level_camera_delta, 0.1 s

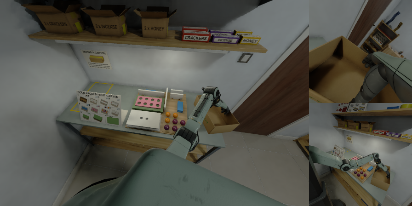R 474 669 501, 0 100 0, 100 0 8, 115, tips 18 -16 144, 27 137 142, 6 129 145, -16 137 139. Base. Head -66 49. Camera 882, 0 75 66, 100 0 0

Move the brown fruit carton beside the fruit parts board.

R486499510500497500500t501492497m499509498r500501500 B500500487
